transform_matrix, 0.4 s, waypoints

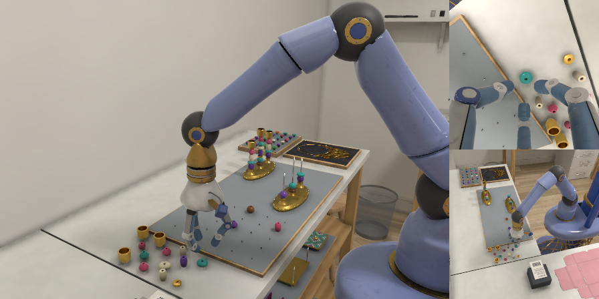R 494 164 882, 0 0 -100, 87 50 0, 32, tips 0 -24 146, 21 12 147, -20 12 147. Base. Camera 92 715 1330, 50 -80 -33, -85 -53 0
matrix: -0.499 0.867 0.001 0.494 0.867 0.499 0.002 0.164 0.001 0.002 -1.000 0.882; gripper: 0.032; thumb: 0.000 -0.024 0.146; index: 0.021 0.012 0.147; middle: -0.020 0.012 0.147
base: 0.000 0.000 0.000

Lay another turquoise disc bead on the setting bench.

matrix: -0.565 0.825 -0.001 0.486 0.825 0.565 0.001 0.089 0.001 -0.001 -1.000 0.942; thumb: 0.000 -0.024 0.147; index: 0.022 0.013 0.147; middle: -0.021 0.012 0.147
